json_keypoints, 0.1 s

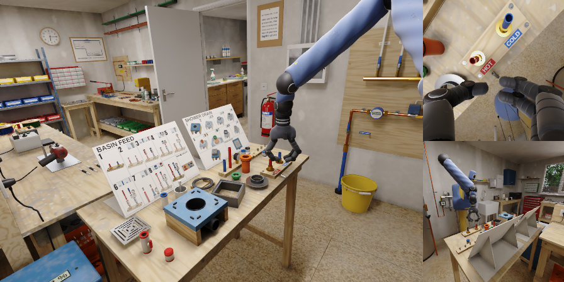R 217 -800 89, -2 1 -100, -98 18 2, 18, tips 0 -21 158, 15 19 160, -15 19 160. Base. Camera 639 89 560, -10 -93 -35, -99 14 -7
{"arm": {"points": [219.6, -801.0, 208.5, 235.2, -803.5, 88.1, 198.3, -796.7, 89.0], "thumb": [0.0, -20.8, 158.5], "index": [15.2, 19.1, 160.3], "middle": [-15.2, 19.5, 159.9]}, "base": [0.0, 0.0, 0.000]}

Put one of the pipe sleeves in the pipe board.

{"arm": {"points": [211.3, -790.6, 191.3, 229.2, -789.1, 71.2, 191.6, -791.1, 71.4], "thumb": [0.0, -20.7, 158.7], "index": [15.2, 19.3, 160.3], "middle": [-15.2, 19.8, 160.2]}}
